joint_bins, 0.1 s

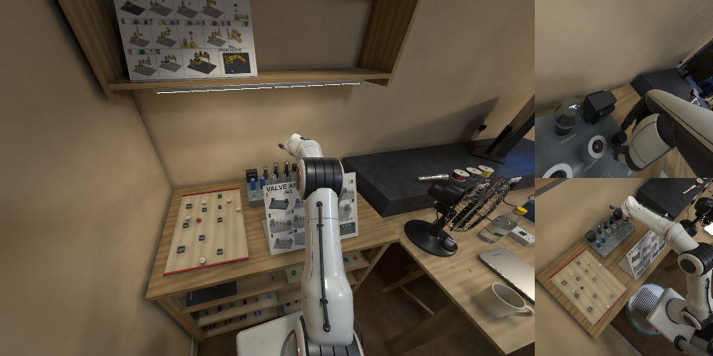R joints 17 43 69 -53 58 55, 772 -303 914, 0 0 -100, 40 -92 0, 19, tips 21 38 176, 21 95 178, 9 62 105, -14 57 94, -30 56 84. Torso joints 465. Base. Camera 26 132 1545, 77 -21 -61, -27 -96 0

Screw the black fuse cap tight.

128 128 128 128 128 128 25 128 129 128 128 127 128 128 128 128 128 128 128 128 128 128 128 128 128 128
